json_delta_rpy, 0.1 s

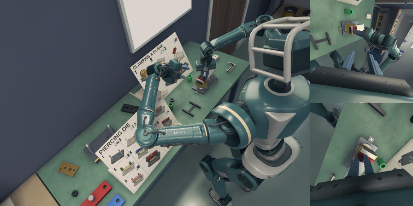R 458 -60 930, -1 -1 -100, 51 86 -1, 15. L 421 128 1107, 1 -82 -57, 0 -57 82, 41. Base. Camera -170 618 1814, 57 -28 -77, -56 -82 -12

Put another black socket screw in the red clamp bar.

{"right": {"grip": 0.25}}
